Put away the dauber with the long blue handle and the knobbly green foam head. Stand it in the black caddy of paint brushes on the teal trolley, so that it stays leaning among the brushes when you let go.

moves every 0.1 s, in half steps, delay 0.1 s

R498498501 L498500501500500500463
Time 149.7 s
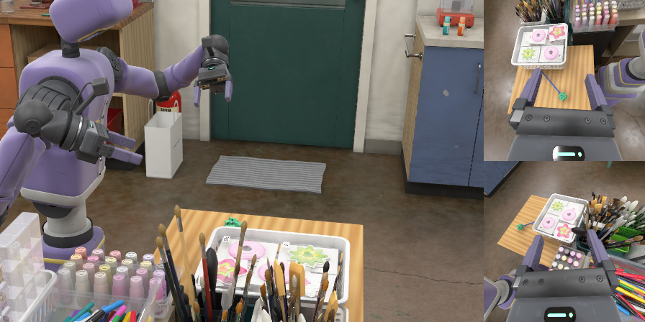C522 R451618539587541526529500404068e380645533 L480629646498550413404525516068e441638708

L501512497501496502500
L508534493503490503500
L518556490506482506500
L523574486508474510500
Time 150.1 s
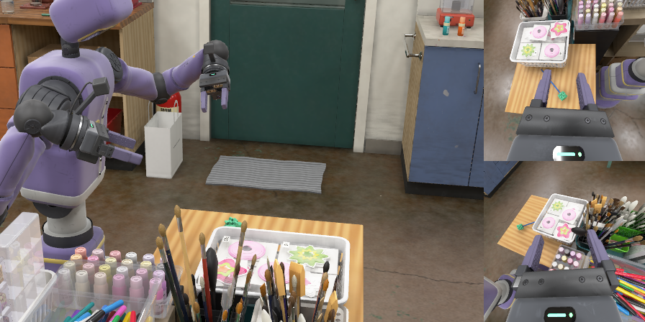C522 R451618539587542526529500404068e380645533 L483636644503552415403521510031e439640708

L527586485508470512500
R496500501 L530596482510468511500
L532600481510468511500
L532600481511466513500
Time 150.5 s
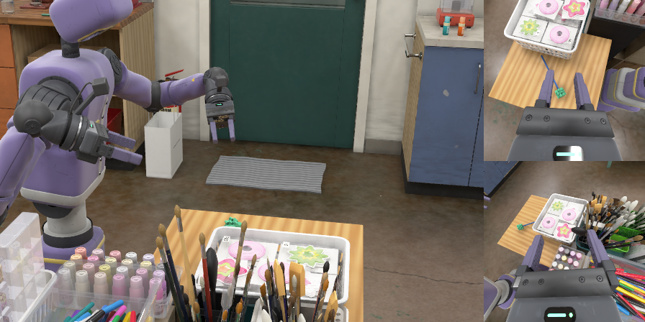C522 R451618539587542526529500404068e379645533 L490657640517559421401512488031e436646705

L532600483513466513500
L530600484513466513500
L530600484511466513500
L530600484510466511500
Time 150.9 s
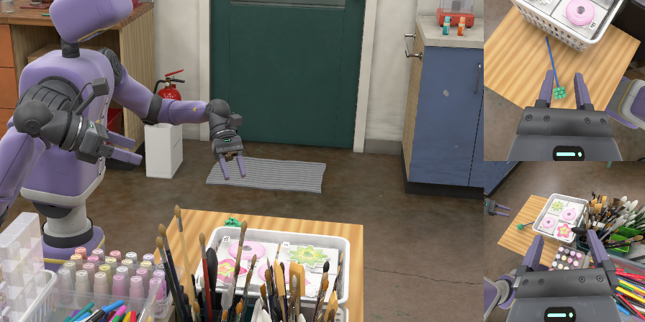C522 R451618539587542526529500404068e379645533 L497679635528568432406504465031e437654698

L528594484512468511500
L525584485509470509500
L520566489507476508500
L515550493506482506500
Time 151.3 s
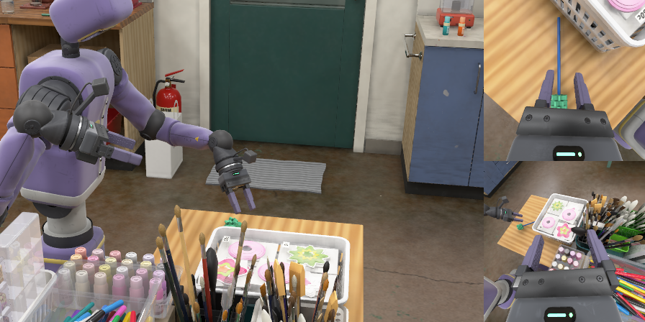C522 R451618539587542526529500404068e379645533 L502698631536574443416500446031e438660688

L509530497505488503500
L502510499
L499500503
hold
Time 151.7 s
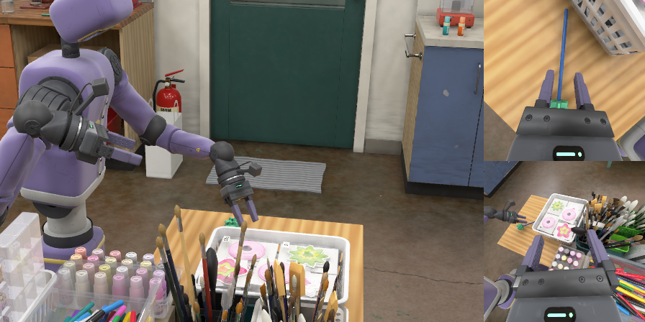C522 R451618539587542526529500404068e379645533 L504702631538576447418500442031e438662686

hold
R499498503
hold
L499498503
hold
L497498503
hold
L499498503
L500502500
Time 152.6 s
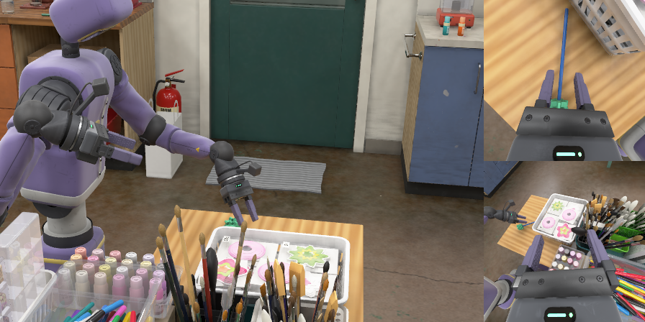C522 R451618539587541526529500404068e380645533 L504702631538576447418500442031e438662686

L508516491
L513530483
L518538477
L520540477500500500500
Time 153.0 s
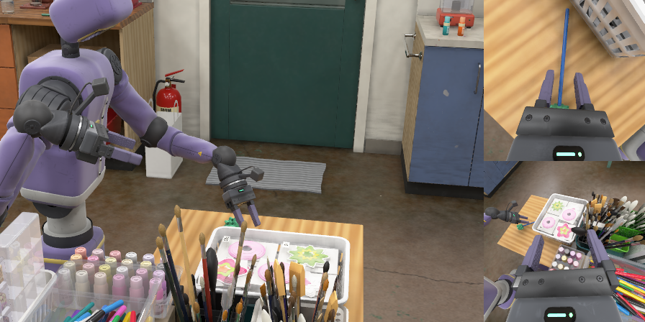C522 R451618539587542526529500404068e380645533 L506707628538576447418500442031e441662680

L516538480
L511530484
L509520489
L504514494
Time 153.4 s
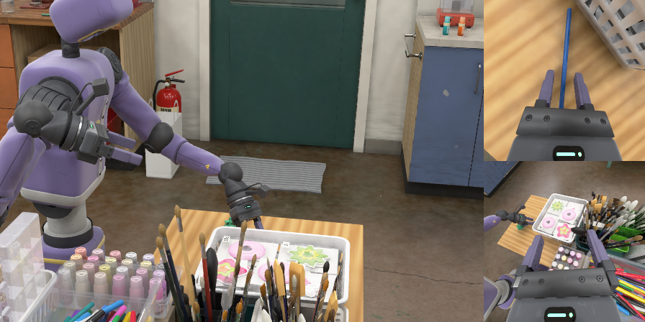C522 R451618539587542526529500404068e379645533 L510715623537576447418500442031e444662673

L501506497
hold
hold
L498498501500500500497
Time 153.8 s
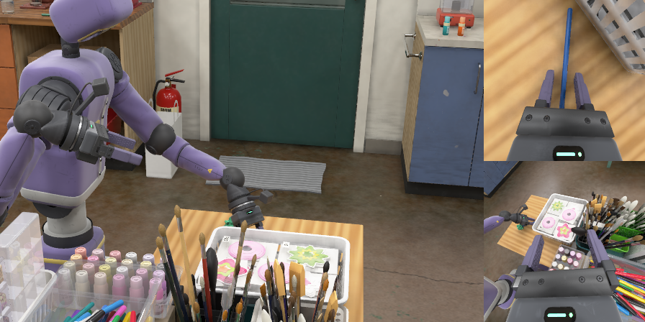C522 R451618539587541526529500404068e379645533 L511716623538576447418500442031e445662671

hold
L496498501500500500497
hold
L499498503500500500497
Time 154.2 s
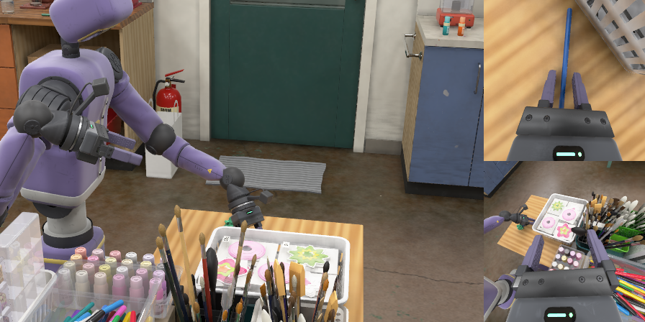C522 R451618539587541526529500404068e379645533 L510716622537576447418500442026e445662671

hold
L498498501500500500497
hold
L497498503500500500497
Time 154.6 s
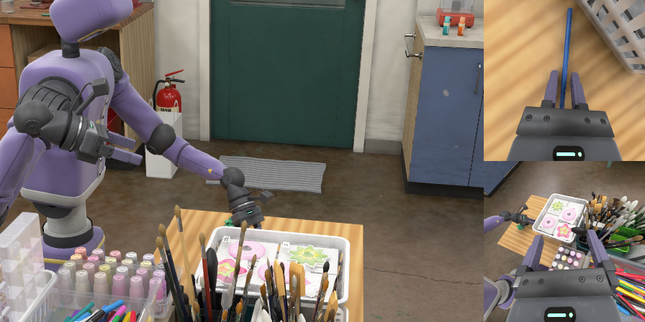C522 R451618539587542526529500404068e380645533 L511716622537576447418500442020e445662671

hold
L498498501500500500497
L498498501
L498498501500500500497
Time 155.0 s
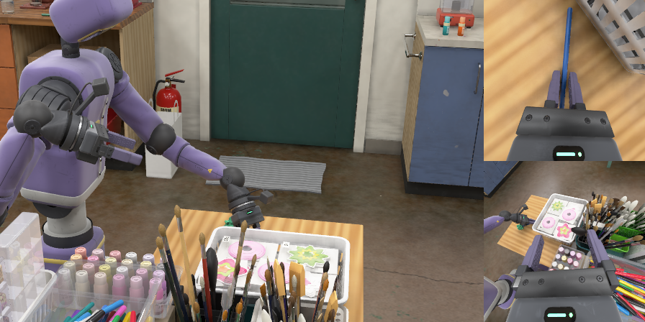C522 R451618539587541526529500404068e380645533 L511716622537576447418500442014e445662671

hold
L497496503500500500497
hold
hold
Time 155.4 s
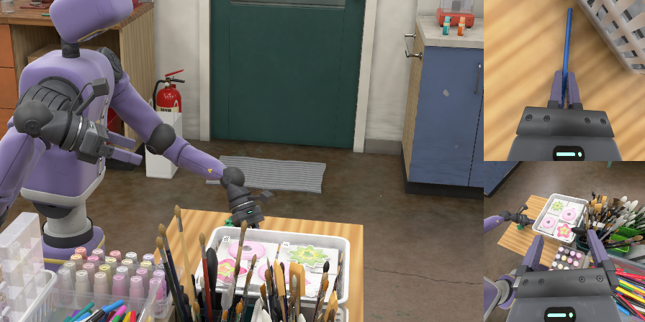C522 R451618539587541526529500404068e380645533 L510716623537577447418500442007e445662672

hold
L498496501
L497486505
L495470510
L491450516e488500527
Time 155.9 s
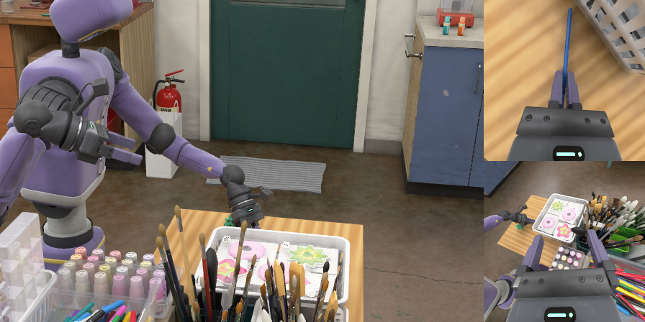C522 R451618539587541526529500404068e380645533 L510713624537577448418500442006e444662674

L488430521498500501497e488498534
L487418523
L487414525
L489424523500500500508
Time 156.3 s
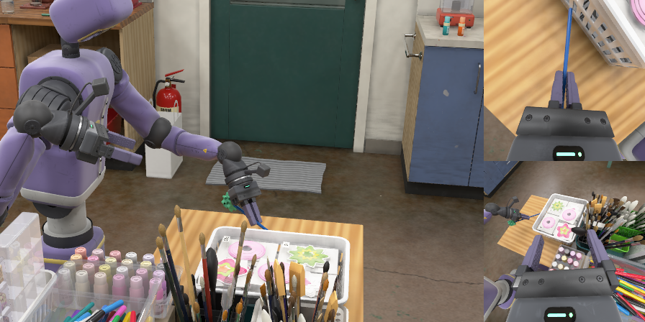C522 R451618539587541526529500404068e380645533 L508696628537576447419500442005e442660683

L491442516500500500508
L494470508500500500508
L497490503
hold
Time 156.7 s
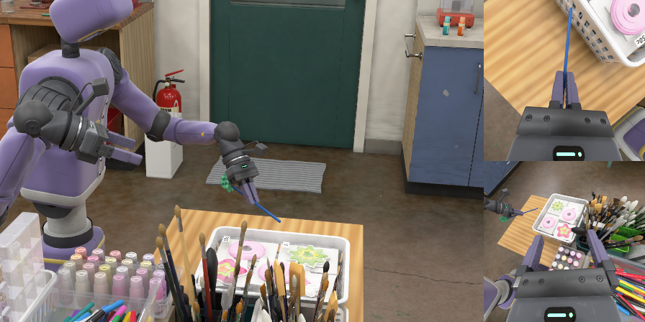C522 R451618539587541526529500404068e380645533 L507688630537577448419500442004e442659686

hold
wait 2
R485506501498504507492 L503482495492494507500
R472514499499506515500 L506462485484486516500
R465514501499508522500 L508448478480478523500
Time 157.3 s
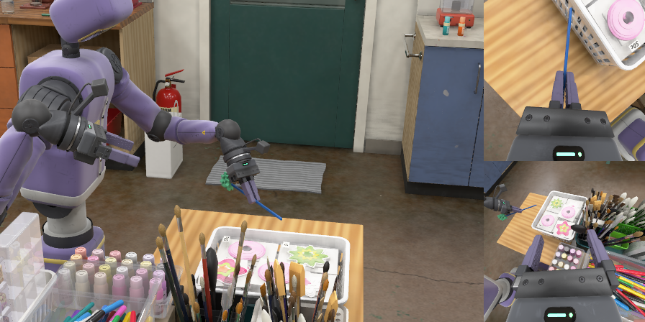C522 R448620539585546524527501404065e378645534 L508684629536576445422492438004e444658685

R466510505496508527500 L509438472479474530500
R480492515493506530500 L510428467476472535500
R501472527493502530500 L509422463473470539500
R519456538492496522500 L506420462472470541500
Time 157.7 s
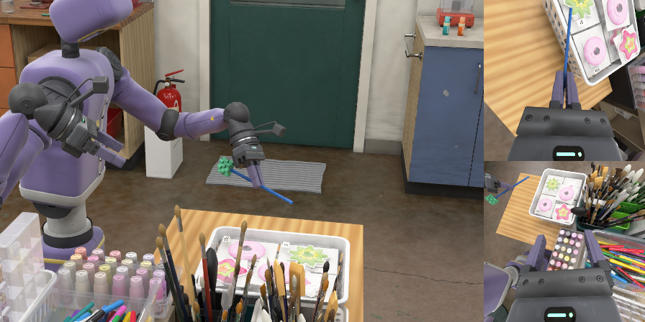C522 R444618542574564518522502402060e380635528 L510669621528574439443461427004e452654678

R531448542491492511500 L504422461473470540500
R535446543491488505500 L501424460476472542500
R538448544492486501500 L497424461477474546500
R539450546491486499500 L495424460478474547500
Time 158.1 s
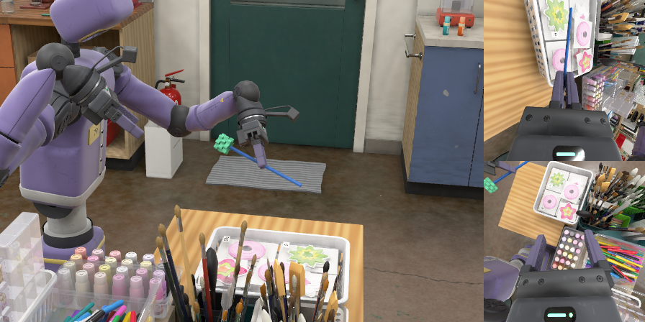C522 R453607550568571519529498404060e388615522 L511653612518570431478435428004e460647669

R537450549491486497500 L492426458480474549500e527462449
R537452553490484495500 L487430460483476550500
R538456557489484493500 L482434460485478549500
R537460561491484492500 L480438460487480551500
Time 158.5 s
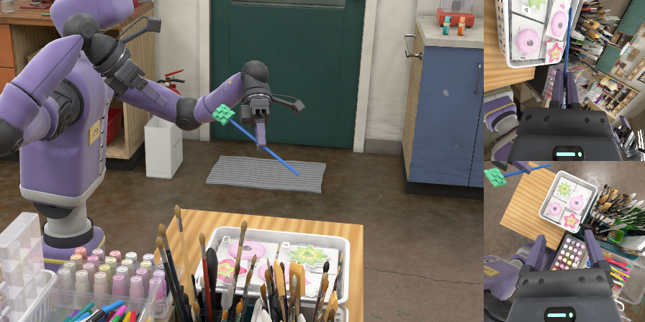C522 R461598560567571520538490408060e394602523 L509639603507566425513425435004e464641661

R534462563491484492500 L477442461491480554500
R532466563491486492500e542448526 L471448463493482555500
R532466565493488492500 L467452465497484554500
R535466566493490492500 L461458467501484554500e505462477
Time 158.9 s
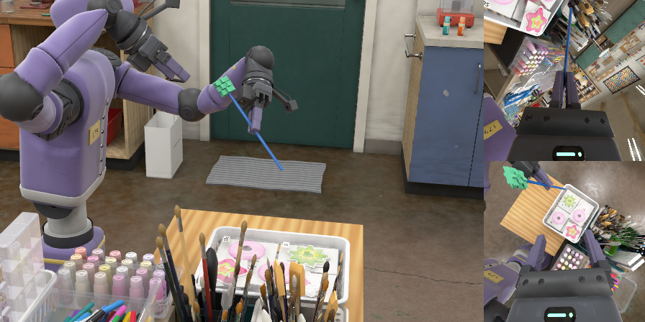C522 R470590575568570522548481414060e405586529 L503626593489561422556439444004e467630651

R534468564494492494500 L458466468503484554500e504468488
R530470558496494495500 L458474476506488549500e503472491
R527472548496494495500 L462482481508490542500e504476488
R521478537 L468488485509492533500e501484491
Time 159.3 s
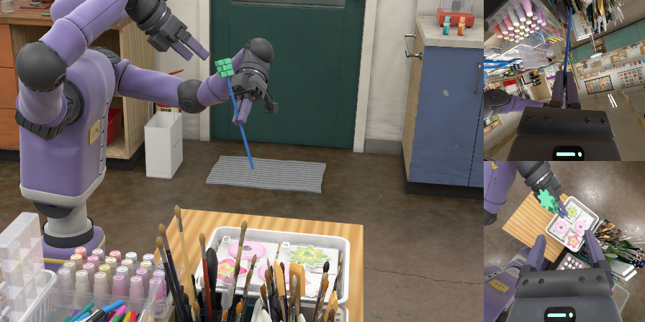C522 R477584587568569522551476418060e413576538 L494620587475559423579467449004e468625648

R515484527499498496500 L473492490506496525500
R507488515 L484496497503498514500
R500494506
hold
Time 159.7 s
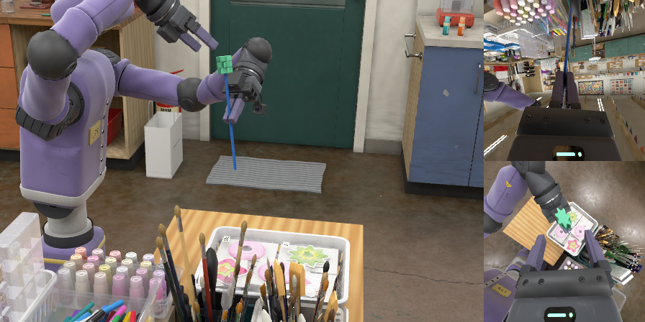C522 R480582590569569523552475418060e415574541 L491619585470558425584479450004e468624647

hold
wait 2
R495498504 L493500504
hold
L495498504
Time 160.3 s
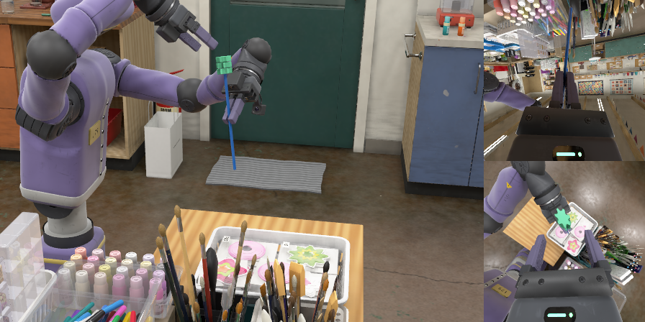C522 R480582590569569523552475418060e414574541 L491619586470558425584478450004e467624647

hold
hold
R516518511
R534536518
R539538521
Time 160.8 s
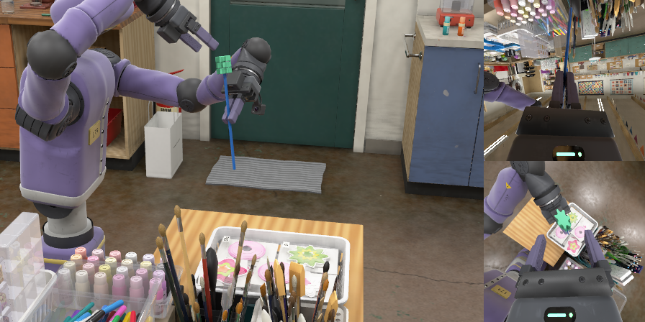C522 R482584591569569522552475418060e417574542 L491619586470558425584478450004e467624647

R534536518
R524528515498500501500
R514518510
R504506507
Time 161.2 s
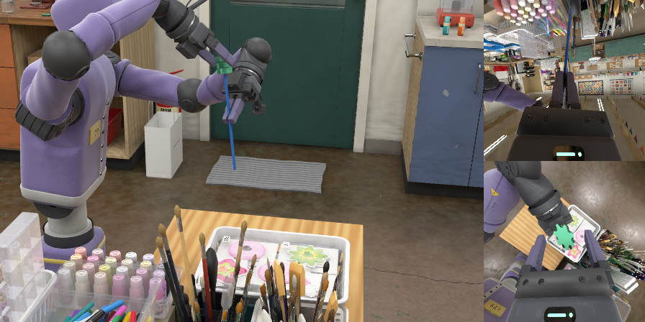C522 R490592594569569522552475418060e421574544 L491619586470558425584478450004e467624647

R499500504
hold
R497500503500500500497
hold
hold
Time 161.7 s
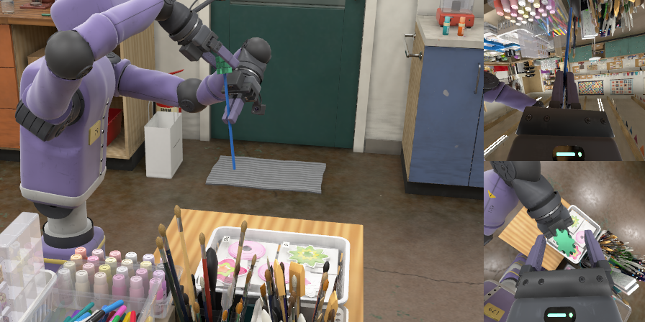C522 R490592595569569522552475418060e421574544 L491619586470558425584478450004e467624647

hold
R499498503500500500497
hold
R496498501500500500497
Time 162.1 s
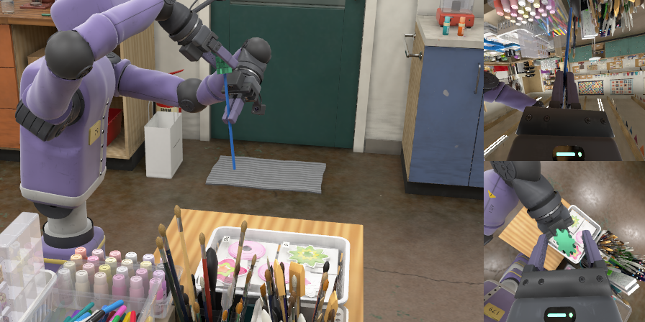C522 R490592595569569522552475418054e422574544 L491619586470558425584478450004e467624647

hold
R497500503499500498497
hold
R499498503500500500497
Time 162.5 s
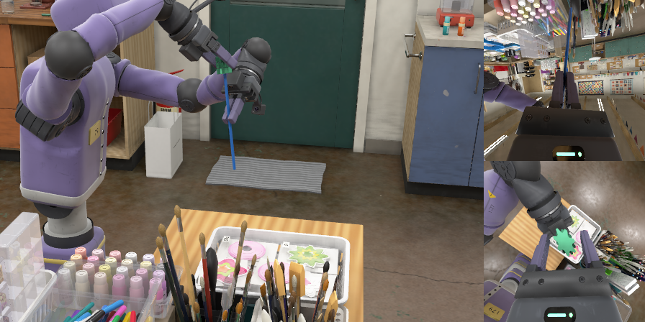C522 R490592595569569522552474418048e421574544 L491619586470558425584478450004e467624647

hold
R497500503500500500497
hold
R497498503500500500497
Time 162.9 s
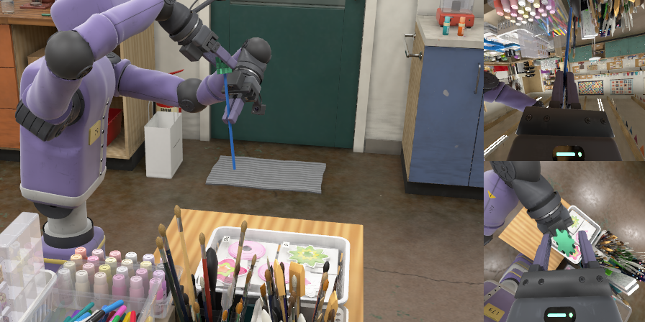C522 R490592595569569522552475418042e421574544 L491619586470558425584478450004e467624647

Re512508498
R497498503500500500497
R498500501
R499500503500500500497
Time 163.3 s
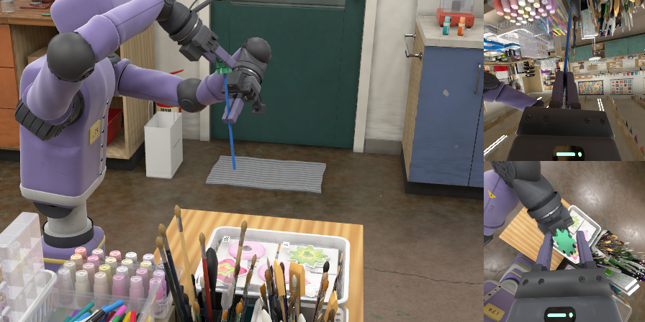C522 R490592595569569522552475418036e422575543 L491619586470558425584478450004e467624647

R497498503
R497498503500500500497
hold
R497500503499500498497
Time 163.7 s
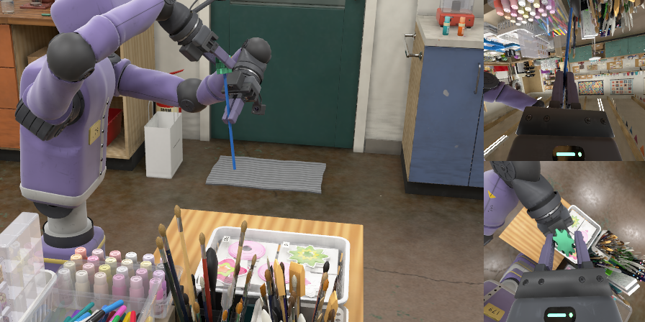C522 R490592595569569522552475418030e422575543 L491619586470558424584478450004e467624647

hold
R497498503500500500497
hold
R499500503500500500497
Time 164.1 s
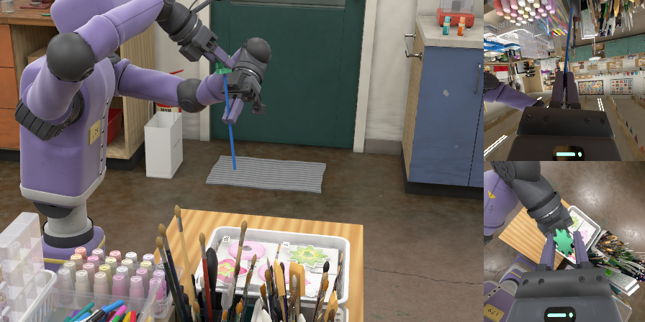C522 R490592595569569522552475418026e422575543 L491619586470558424584478450004e467624647

hold
hold
hold
L497498503500500500527
hold
